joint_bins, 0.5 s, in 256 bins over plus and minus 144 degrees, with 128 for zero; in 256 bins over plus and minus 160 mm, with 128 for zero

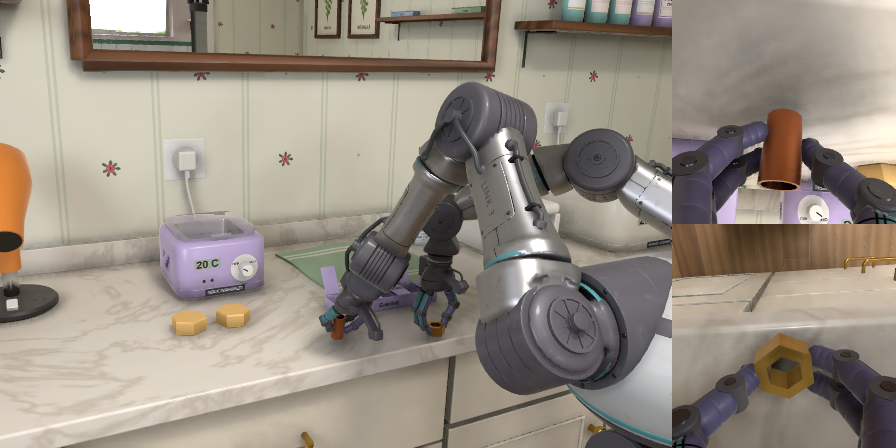R joints 122 -15 37 67 -27 -60 -44, 370 34 820, 0 0 -100, -2 100 0, 21, tips 0 -16 95, 8 16 97, -8 15 97. L joints 141 -15 -9 118 -38 20 -41, 409 181 828, 63 0 -78, -1 100 0, 13, tips 0 12 96, 8 -13 97, -8 -11 97. Torso joints 198. Camera -358 587 1224, 86 -44 -27, -45 -89 3

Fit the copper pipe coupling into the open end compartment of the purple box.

135 134 129 135 134 131 138 16 128 128 128 128 128 128 128 128 128 136 135 134 129 141 121 139 1 128 128 128 128 128 128 128 128 128 128
